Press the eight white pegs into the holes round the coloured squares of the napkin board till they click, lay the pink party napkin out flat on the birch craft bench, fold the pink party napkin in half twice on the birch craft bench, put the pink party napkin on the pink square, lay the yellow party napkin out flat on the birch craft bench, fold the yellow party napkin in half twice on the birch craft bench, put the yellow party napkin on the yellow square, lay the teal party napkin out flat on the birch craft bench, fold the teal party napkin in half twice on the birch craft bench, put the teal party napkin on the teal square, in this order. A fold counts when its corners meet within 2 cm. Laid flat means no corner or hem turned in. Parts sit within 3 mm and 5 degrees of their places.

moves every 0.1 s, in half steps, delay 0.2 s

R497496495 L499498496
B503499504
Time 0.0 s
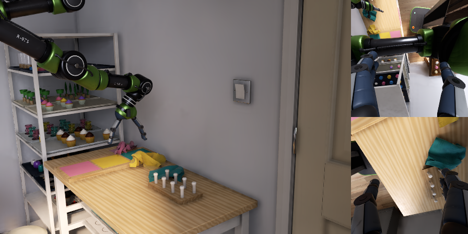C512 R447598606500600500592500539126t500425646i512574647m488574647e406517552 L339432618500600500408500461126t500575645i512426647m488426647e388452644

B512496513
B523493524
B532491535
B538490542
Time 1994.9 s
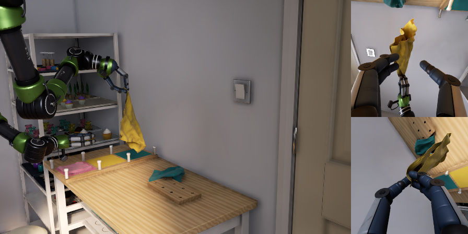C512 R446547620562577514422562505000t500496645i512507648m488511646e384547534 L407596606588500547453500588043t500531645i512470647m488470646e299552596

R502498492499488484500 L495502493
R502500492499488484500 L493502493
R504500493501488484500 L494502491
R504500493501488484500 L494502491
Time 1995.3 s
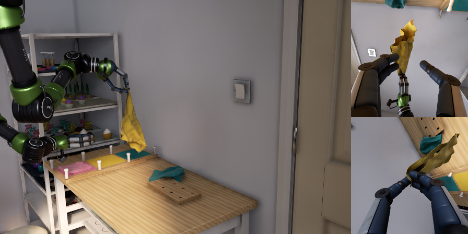C512 R447546619568571519428569500000t500496645i512507648m488511646e383549529 L406596605588500547453500588043t500531645i512470647m488470646e299552596

R504500493501488484500 L494502491
R502500492499488484500 L496502491502502500500
R502498492499488484500 L496502491
R503498495499488484500 L496502491
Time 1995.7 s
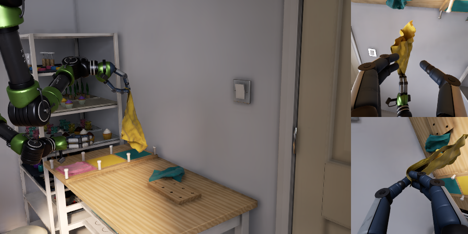C512 R447546618573564524435575495000t500497645i512507648m488511646e382550523 L405597604588500547453500588043t500531645i512470647m488470646e299552596

R503500495499488484500 L493502493
R503500495499488484500 L493502493
R503500495501488484500 L495502493
R504498493501488484500 L496502491
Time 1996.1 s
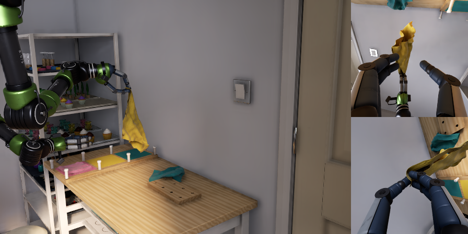C512 R448546618577558528443581490000t500497645i512507648m488511646e382552518 L405597603589500546454499589043t500531645i512470647m488470646e299552597

R504500493499488485500 L496502491500502500500
R501500494498490487500 L495502493
R501500496500492490500 L495500495
hold
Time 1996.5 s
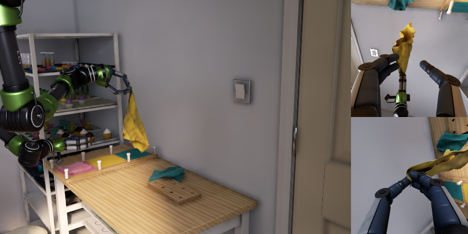C512 R449546617579551534451586487000t500497645i512507648m488511646e381552513 L404598602589500546454500589043t500531645i512470647m488470646e299552597

R498498498501496496500
hold
L498500498
hold
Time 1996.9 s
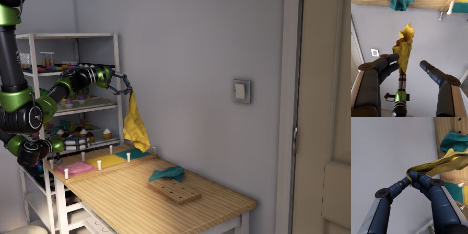C512 R449546617580547537455588485000t500497645i512507648m488511646e381553511 L404598601589500545455500589043t500531645i512470647m488470646e299552597

hold
hold
hold
hold
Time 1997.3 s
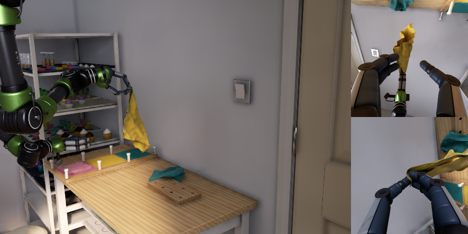C512 R449546617580547537456588485000t500497645i512507648m488511646e381553510 L404598601589500545455500589043t500531645i512470647m488470646e299552597

L498498498
hold
hold
hold
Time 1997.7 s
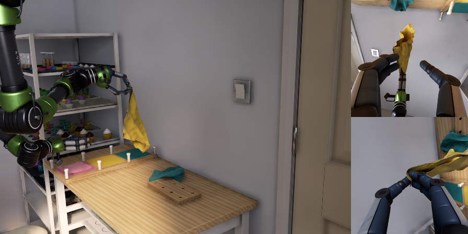C512 R449546617580547537456588485000t500497645i512507648m488511646e381553510 L404598601589500545455500589043t500531645i512470647m488470646e299552597

hold
hold
hold
hold
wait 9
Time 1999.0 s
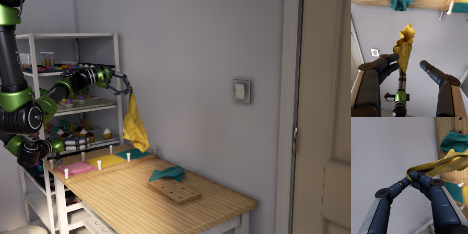C512 R449546617580547537456588485000t500497645i512507648m488511646e381553510 L404598601589500545455500589043t500531645i512470647m488470646e299552597

hold
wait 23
R498498498499502504500 L500498500
R496498499498504508500 L502496502500502500500
R496498501500508512500 L501494506500504500500
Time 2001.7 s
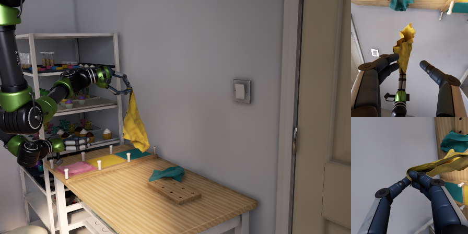C512 R449546617580547537456588485000t500497645i512507648m488511646e381553510 L404598601589500545455500589043t500531645i512470647m488470646e299552597

R494498501499510514500 L500494508500506500500
R493498503501510516500 L500494510500508500500
R491498502501510516500 L500494508500508500500
R494496501501510516500 L501492506500508500500
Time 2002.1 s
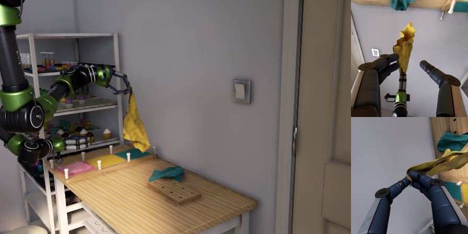C512 R449546617579552534450585486000t500497645i512507648m488511646e381552513 L404597602590500543457500590043t500531645i512470647m488470646e298552598

R494496501499510516500 L501492506500508500500
R494498501498510518500 L500492508500508500500
R494498501498510518500 L500492508500506500500
R494500501500510518500 L502492509500506500500
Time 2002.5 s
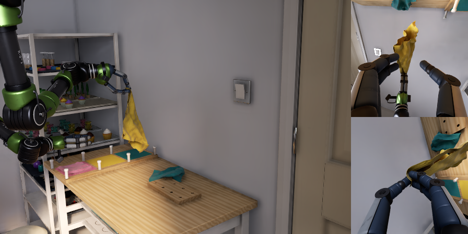C512 R448546618575559530441580489000t500497645i512507648m488511646e382552517 L404596604592500539461500592043t500531645i512470647m488470646e294551598

R493500503501510516500 L500494508500506500500
R493500503501510516500 L500494508500508500500
R494498501499510516500 L502492509500508500500
R496498501498510518500 L502490509500508500500
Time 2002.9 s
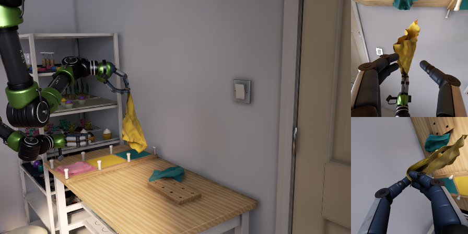C512 R447547618570567525433574493000t500497645i512507648m488511646e383551522 L405595606593500536464500593043t500531645i512470647m488470646e291550598

R496498501498510518500 L502492509500508500500
R495498503500510518500 L503490507500508500500
R495498503500510518500 L505490507
R493498503501510516500 L505490507500506500500
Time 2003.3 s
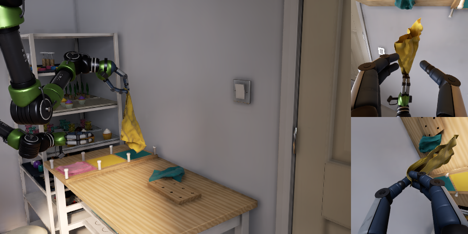C512 R446547619565573521426567496000t500497645i512507648m488511646e383549527 L405594607595501531469500595043t500531645i512470647m488470646e288550598

R493498503499510516500 L507488507500508500500
R494500501499508516500 L508484512500508500500
R496498501499508514500 L511478514500506500500
R496500501500508512500 L515472517500506500500
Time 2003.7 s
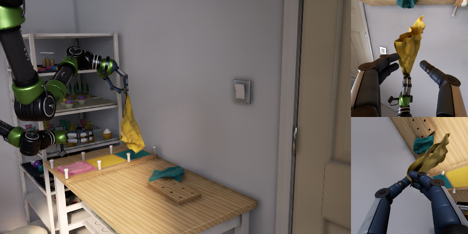C512 R445547620558580517419559501000t500497645i512507648m488511646e385548532 L406592609596501527473500596043t500531645i512470647m488470646e286549597

R496498501500508510500 L519468518500506500500
R496500501500508510500 L521468516500506500500
R496500501500508510500 L524468515
R495498503500508510500 L524468515500504502500
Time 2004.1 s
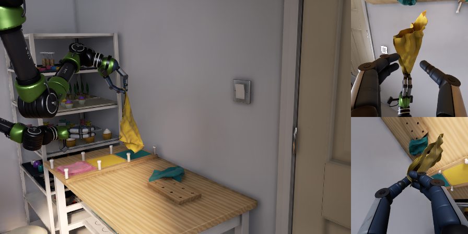C512 R444547620553584514415553504000t500497645i512507648m488511646e386546536 L409589612597501523477500597043t500531645i512470647m488470646e283548594

R495496503500508508500 L524468515500504502500
R495498503500508508500 L522468514500506502500
R495498503500508508500 L522468514
R496496501500506510500 L522466514500506500500
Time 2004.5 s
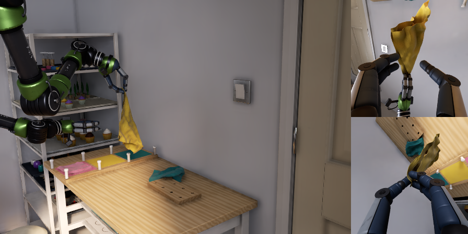C512 R444547621548587512413548508000t500497645i512507648m488511646e386545539 L413583615598502521479500598043t500531645i512470647m488470646e283548591

R496496501498506510500 L522466514500506500500
R498496502498506510500 L522466514
R497498504500508508500 L522466514500504502500
R495498503500508508500 L522468513500504502500
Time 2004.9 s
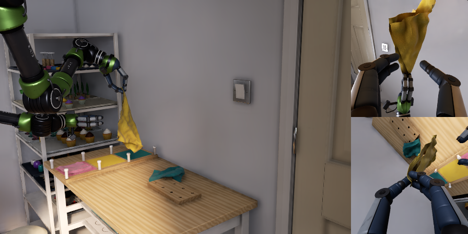C512 R443547622544589510411543512000t500497645i512507648m488511646e387543542 L417578618598502518482501598043t500531645i512470647m488470646e283549589

R495498503500508508500 L522468513502506502500
R495496503500508510500 L524468515502506500500
R496498501500506510500 L524466515500506500500
R496498501498506508500 L520470512500504500500
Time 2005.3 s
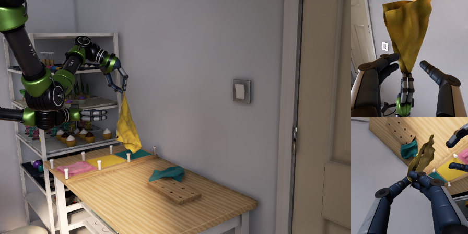C512 R442547623540591508409539516000t500497645i512507648m488511646e388541546 L421573620599503515485501599043t500531645i512470647m488470646e285549587

R498498500499504506500 L515476507
hold
hold
hold
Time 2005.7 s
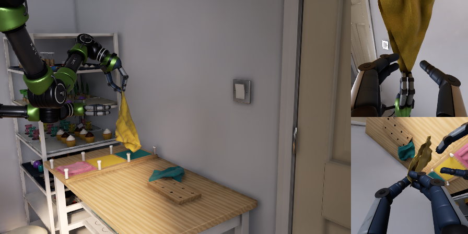C512 R442547624536593506408534519000t500497645i512507648m488511646e389540548 L424568623599504512488500599043t500531645i512470647m488470646e287550585

R498498498 L500498498
hold
hold
hold
